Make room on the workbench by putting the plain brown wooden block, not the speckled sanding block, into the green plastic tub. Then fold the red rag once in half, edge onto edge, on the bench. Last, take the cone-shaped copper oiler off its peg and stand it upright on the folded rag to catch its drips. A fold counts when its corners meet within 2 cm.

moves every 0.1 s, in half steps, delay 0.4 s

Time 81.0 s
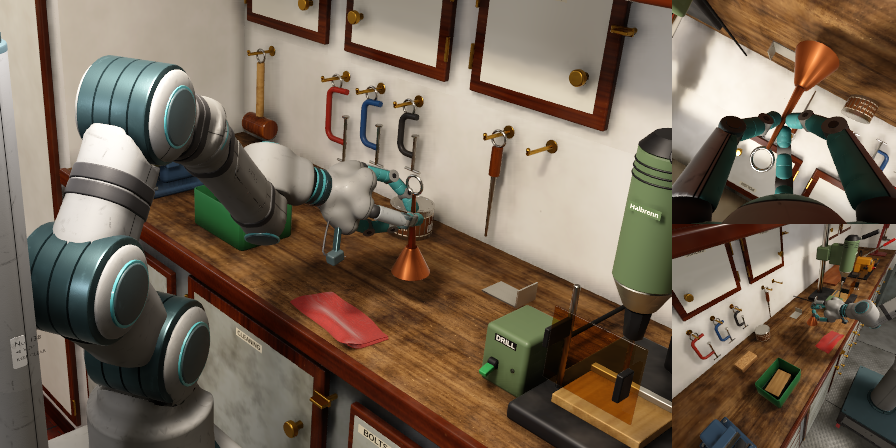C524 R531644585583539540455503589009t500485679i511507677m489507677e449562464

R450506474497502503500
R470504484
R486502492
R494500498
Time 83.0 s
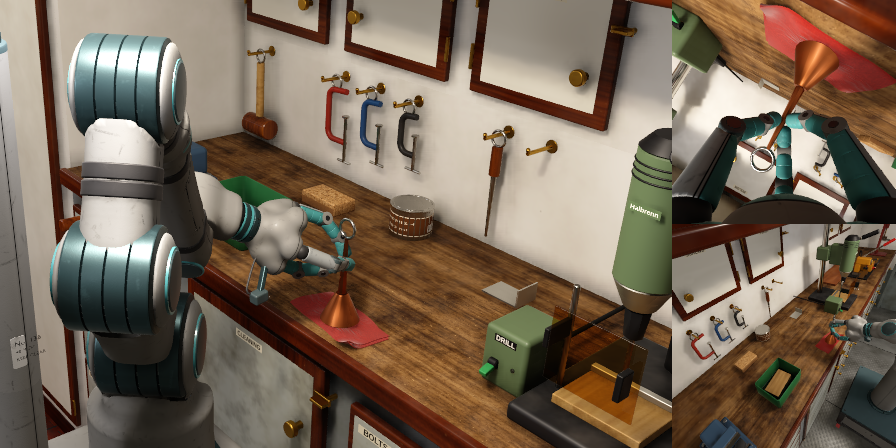C524 R508658572580547538455504589009t500485679i511507677m488507677e450558459

Rt500497500i504502500m496502500
Rt500489499i511506500m489505500
Rt500480499i518510501m482510501
Rt500484500i515508502
Rt500492500i510505502m490505501
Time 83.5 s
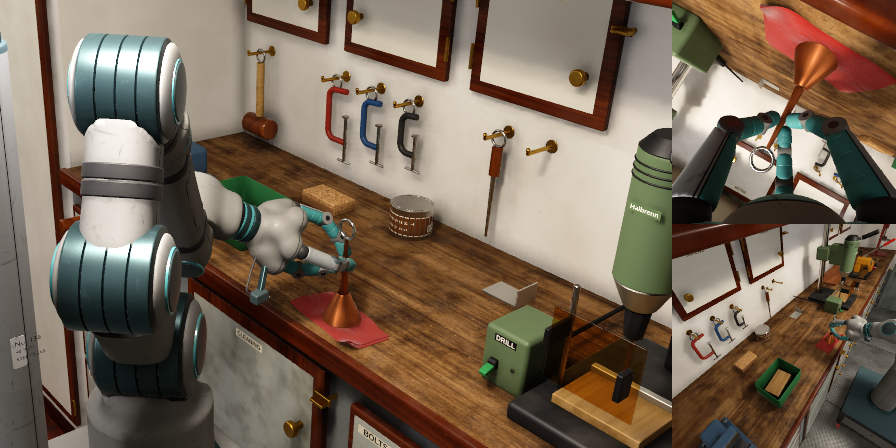C524 R508658572580547538455504589011t500483679i511508677m488508677e450558459

Rm496502501
hold
R493494497
R477486489
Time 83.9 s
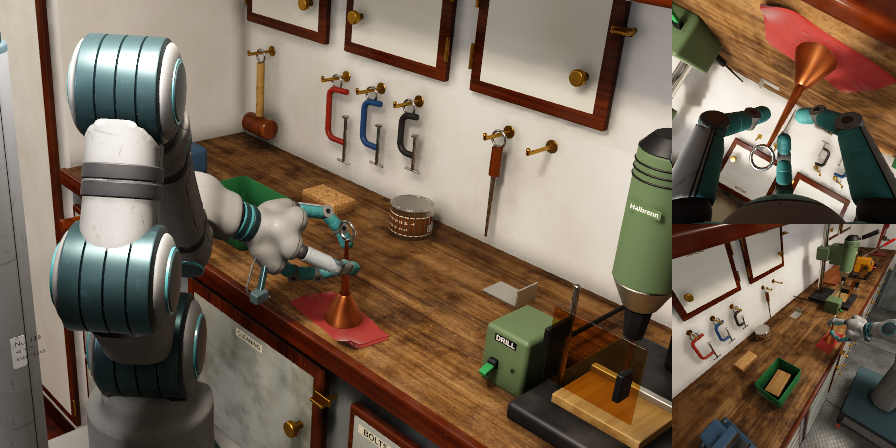C524 R508658572580547538455504589045t500465678i527516677m473516678e450558459

R458474481
R443466475
R436462472
R435462470
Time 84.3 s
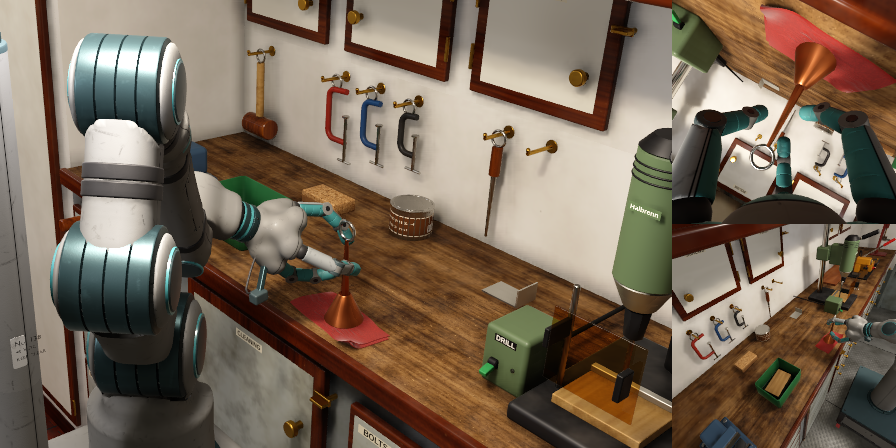C524 R506657571580547538455505589052t500464679i530518679m469518679e450557457

R442466473
R458476481e524510482
R477486489e517514490
R491494496e507508498
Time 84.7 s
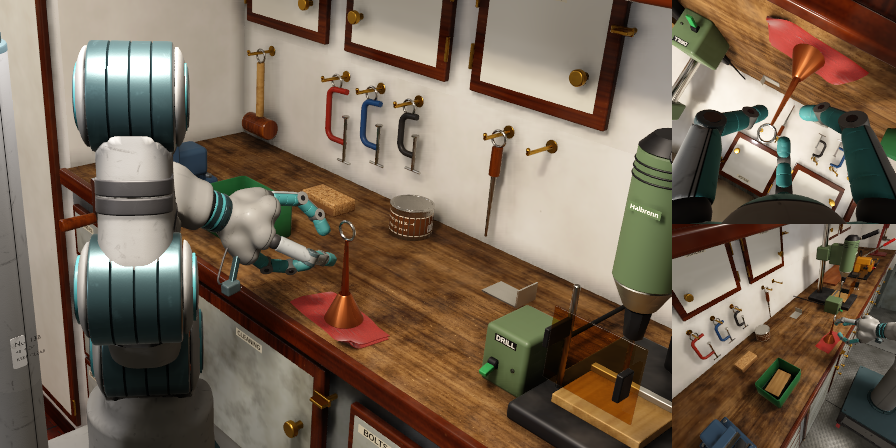C524 R494649565579547538454504589052t500464679i530518679m469518679e455557447

hold
R500498500
hold
hold
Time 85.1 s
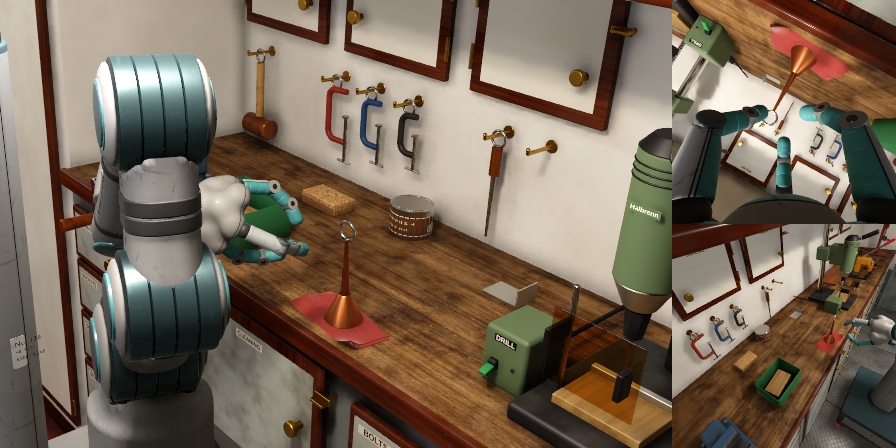C524 R486645561579547538455504589052t500464679i530518679m469518679e459559444

hold
hold
hold
hold
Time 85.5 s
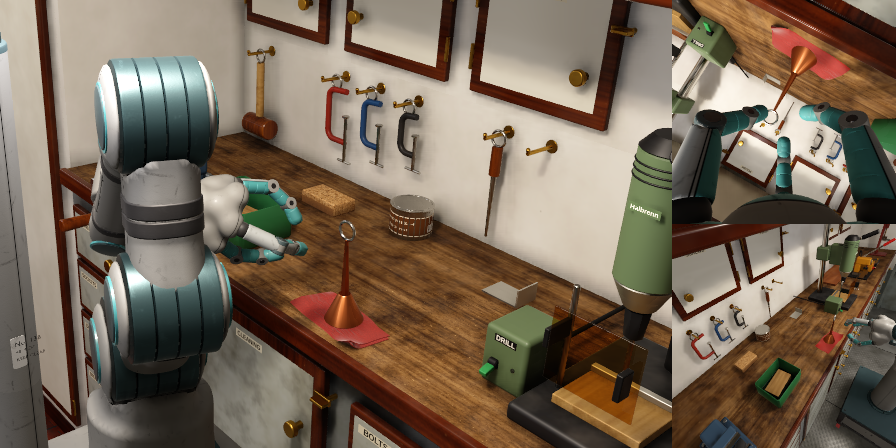C524 R486645561580547538455505589052t500464679i530518679m469518679e459559444

hold
hold
hold
hold
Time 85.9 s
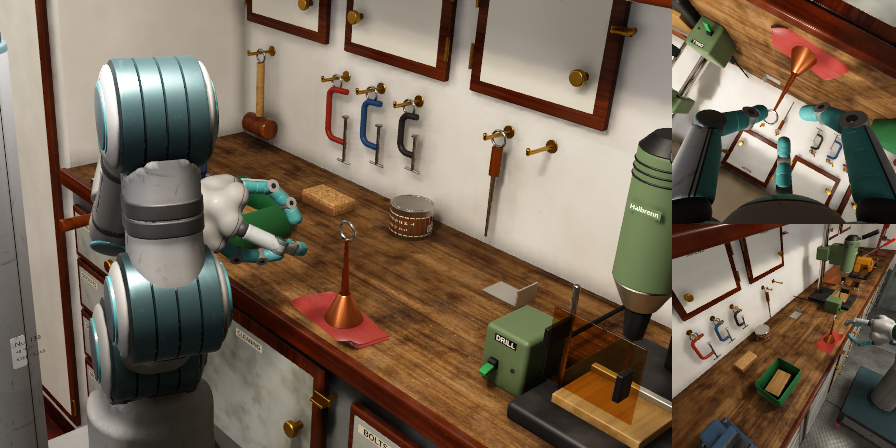C524 R486645561580547538455504589052t500464679i530518679m469518679e459559444

hold
hold
hold
hold
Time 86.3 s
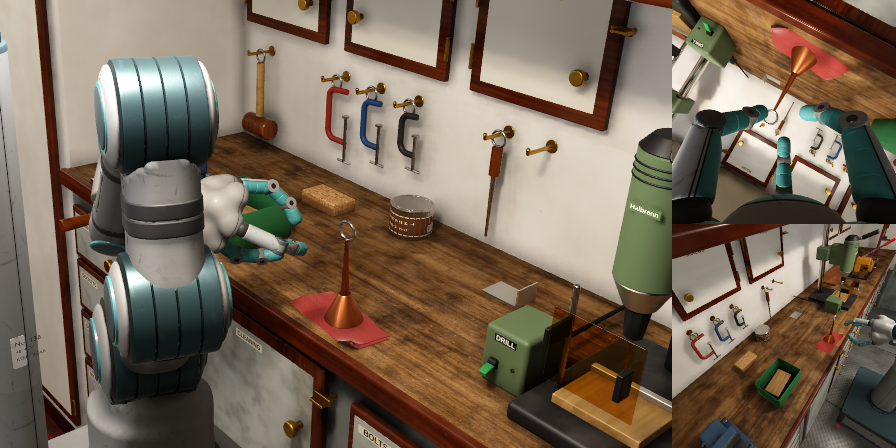C524 R486645561580547538455504589052t500464679i530518679m469518679e459559444

done
